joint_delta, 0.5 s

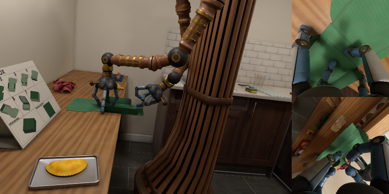R joints -23 -28 -28 100 -59 -63 84, 340 -36 877, 68 -18 -71, 69 -19 70, 15, tips 0 0 179, 34 0 132, 0 34 132, -34 0 132. L joints -32 16 -5 70 2 -86 -158, 544 -89 859, 0 0 -100, 97 -25 0, 47, tips 0 32 178, 126 0 173, -1 -35 178, -127 0 172. Torso joints 657. Camera 733 1163 1297, -33 -90 -28, -94 30 13

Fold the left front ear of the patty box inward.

R544623338404536329614501t500501499i500500500m500500500r500500500 L500497500493499512500505t500500500i500500501m499495503r499500499
